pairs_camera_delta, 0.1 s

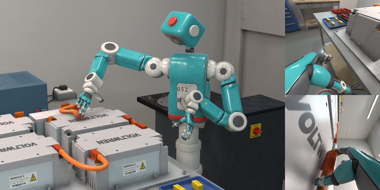R -253 73 1897, -53 85 -8, 23 6 -97, 62, tips 11 -4 82, 16 70 81, 4 66 83, -6 26 44, -14 26 39. L 147 149 1924, -72 69 2, -46 -51 73, 63, tips 10 8 81, 14 -69 82, 3 -70 83, -8 -70 80, -19 -69 68. Camera 1588, 0 -96 -27

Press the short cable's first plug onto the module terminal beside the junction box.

R: position x=-12 y=-1 z=+2 rotation rx=+1.2 ry=-0.5 rz=-0.2 grip=-1 thumb thumb_x=-1 thumb_y=-1 thumb_z=+0 index index_x=-1 index_y=-3 index_z=+1 ring ring_x=+0 ring_y=+0 ring_z=+0 little little_x=+0 little_y=+0 little_z=+0 | L: position x=+1 y=+0 z=+0 rotation rx=-0.1 ry=+0.0 rz=+0.0
